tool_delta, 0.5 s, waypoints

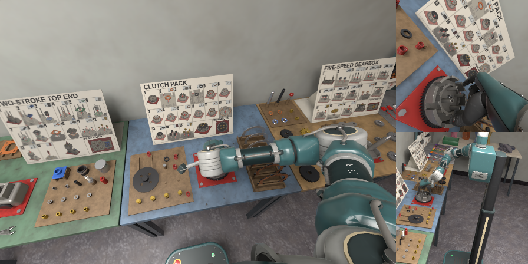R 71 630 336, 34 94 6, -16 0 99, 53, tips 15 2 125, 15 97 126, 6 45 64, -10 43 56, -22 42 51. Base. Head -11 53. Camera 1525, 0 80 60, 100 0 0

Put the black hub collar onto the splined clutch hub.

R485500461500500500503t500496500i500499500m500499510r500498508l500498507 B500500500
